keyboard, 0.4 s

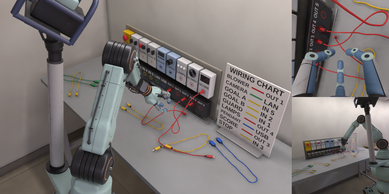R 91 940 1219, 60 76 25, -70 65 -30, 32, tips 0 -24 146, 21 12 147, -21 12 146. Base. Camera 1044, 0 59 81, 100 1 0

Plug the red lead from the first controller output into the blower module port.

> d8 f34 w3 x7 thumb 0 3 1 index -2 -2 0 middle 2 -1 0
